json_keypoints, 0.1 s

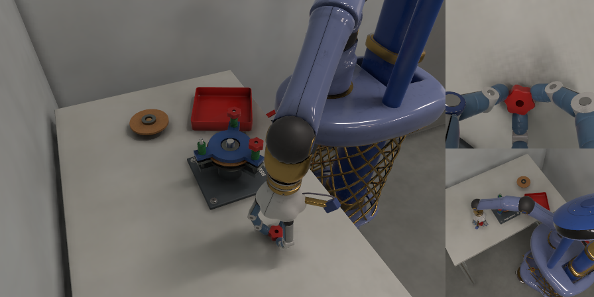R 435 410 26, 0 0 -100, 91 41 0, 27, tips 0 -22 146, 19 11 145, -17 10 145. Camera 673 758 647, -25 -68 -69, -94 35 -1
{"arm": {"points": [435.8, 410.5, 146.4, 414.1, 400.8, 26.4, 456.6, 420.1, 26.3], "thumb": [0.0, -22.2, 145.8], "index": [19.0, 10.6, 145.4], "middle": [-17.3, 10.3, 145.5]}}

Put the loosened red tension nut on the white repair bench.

{"arm": {"points": [435.6, 410.4, 139.0, 413.4, 400.6, 19.0, 457.6, 420.7, 19.0], "thumb": [0.0, -22.9, 145.6], "index": [20.0, 11.6, 145.4], "middle": [-18.3, 11.3, 145.5]}}
